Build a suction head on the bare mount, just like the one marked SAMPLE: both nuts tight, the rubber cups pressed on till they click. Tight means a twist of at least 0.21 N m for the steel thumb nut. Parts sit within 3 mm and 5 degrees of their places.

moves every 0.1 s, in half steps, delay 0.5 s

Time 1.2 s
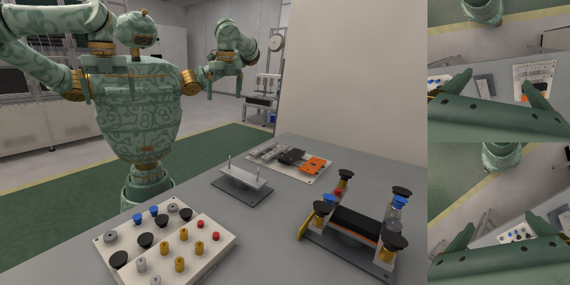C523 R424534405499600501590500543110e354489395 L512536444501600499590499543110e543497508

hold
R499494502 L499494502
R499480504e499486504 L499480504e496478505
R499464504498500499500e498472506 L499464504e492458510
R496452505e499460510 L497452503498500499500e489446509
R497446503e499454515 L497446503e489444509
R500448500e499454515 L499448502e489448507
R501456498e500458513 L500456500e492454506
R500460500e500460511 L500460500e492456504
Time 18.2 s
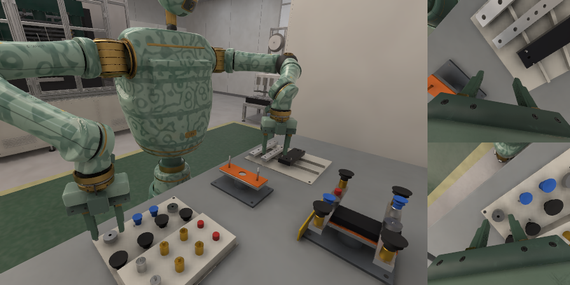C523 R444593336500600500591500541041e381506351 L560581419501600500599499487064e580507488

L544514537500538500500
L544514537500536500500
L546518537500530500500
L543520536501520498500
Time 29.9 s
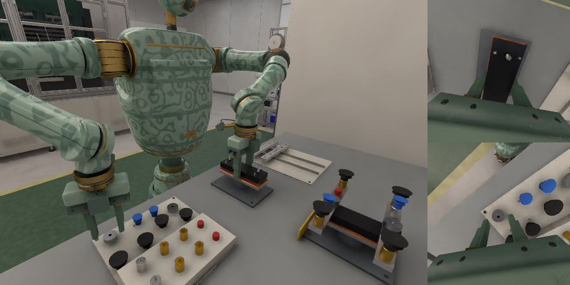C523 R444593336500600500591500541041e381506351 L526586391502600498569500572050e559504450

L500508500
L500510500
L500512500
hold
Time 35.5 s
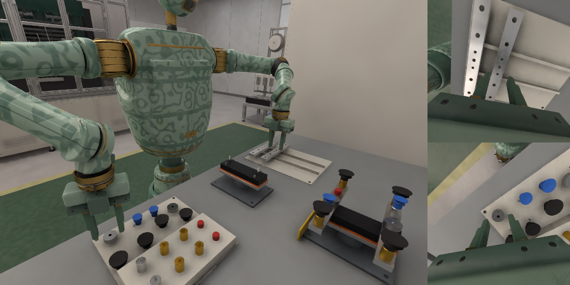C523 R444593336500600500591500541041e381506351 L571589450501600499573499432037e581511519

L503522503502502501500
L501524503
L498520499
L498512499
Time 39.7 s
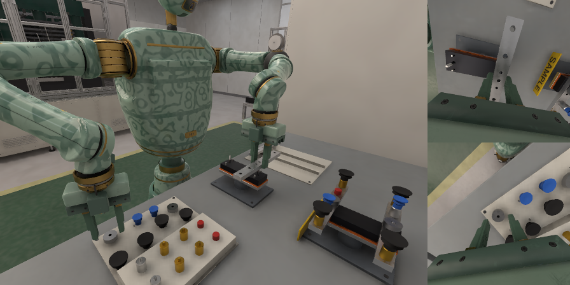C523 R444593336500600500591500541041e381506351 L536574382502600500572498431026e559505450

L499522502
L499514502
L499508502
hold
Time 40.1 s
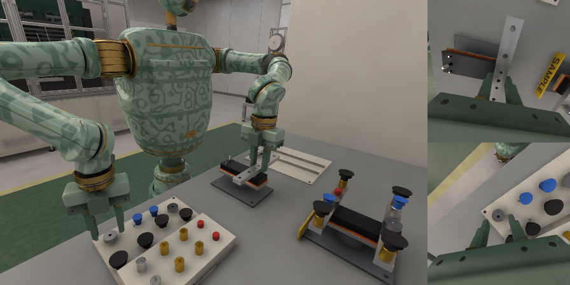C523 R444593336500600500591500541041e381506351 L536578381502600500572498431026e558508449

hold
L499502502502500501511
hold
L501496503
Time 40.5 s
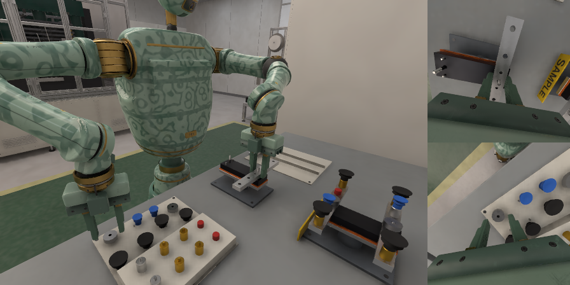C523 R444593336500600500591500541041e381506351 L536581381502600499572498431026e558510449

L504470514
L508444530
L520450558
L529472582
L532490596e558476577
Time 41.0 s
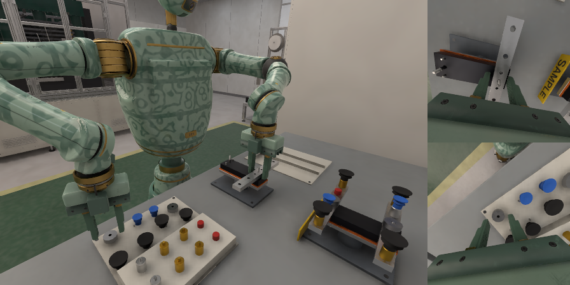C523 R444593336500600500591500541041e381506351 L536581382501600500572499431037e558510449

L532500598
L530508597
L530514597
L530520597
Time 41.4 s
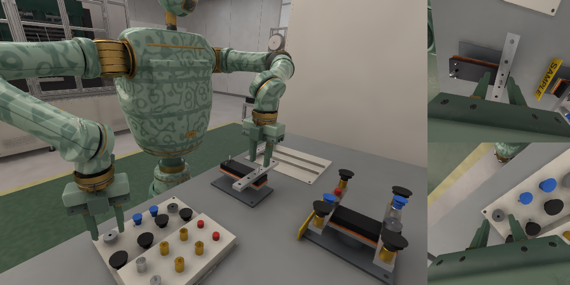C523 R444593336500600500591500541041e381506351 L538573391502600500572498431037e567503459

L530522595
L530524595
L530524595
L529526595
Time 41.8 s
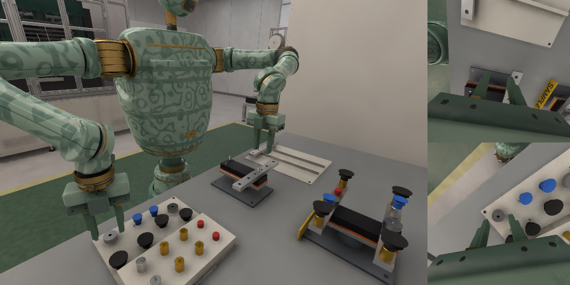C523 R444593336500600500591500541041e381506351 L545574411502600499572498431037e577502478

L529530595501500503500
L528532590
L527532586
L523530574
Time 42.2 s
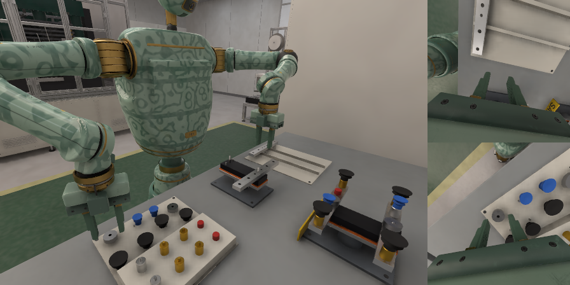C523 R444593336500600500591500541041e381506351 L552579431502600499572499431037e582504498

L516526557
L508516530
L503506510
hold
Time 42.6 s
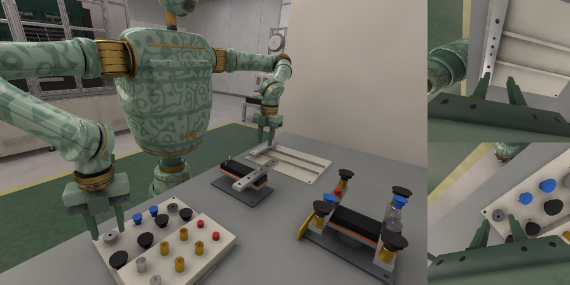C523 R444593336500600500591500541041e381506351 L558585451500600500572499431037e581509520

hold
L500510500
L502520501
L499524502
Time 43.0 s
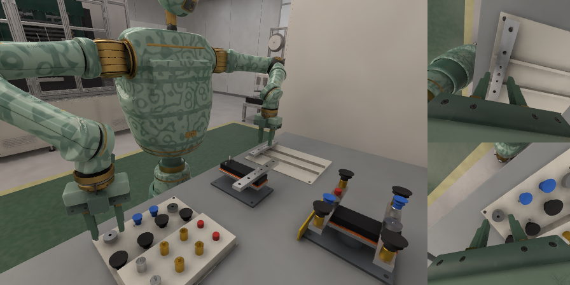C523 R444593336500600500591500541041e381506351 L561590461500600500572500431037e579510528

L500522500
L500514500
hold
hold
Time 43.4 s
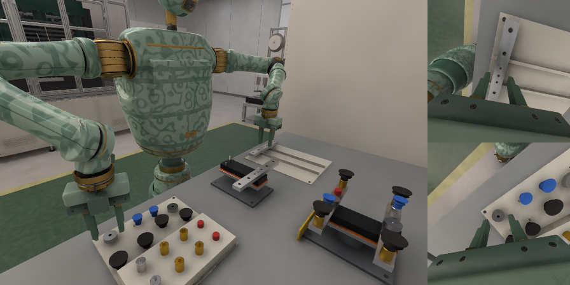C523 R444593336500600500591500541041e381506351 L561592461500600500572500431037e579511527

L500500500501500498463
hold
hold
hold
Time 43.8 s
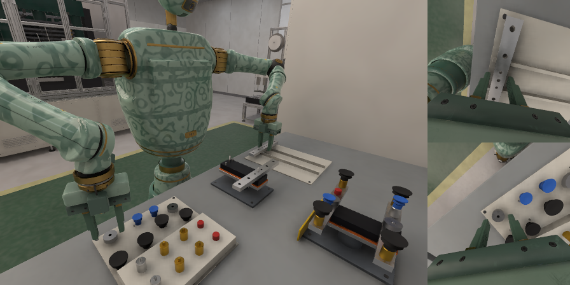C523 R444593336500600500591500541041e381506351 L562596461500600500572500431037e579513526

L498494499
L489466488
L479436474
L465428454500500500500
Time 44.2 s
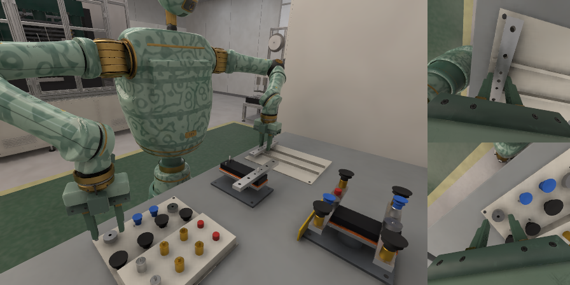C523 R444593336500600500591500541041e381506351 L562596461501600500572500431026e579513526

L452436437e514466422
L445448428e511464402
L442458423
L439466420
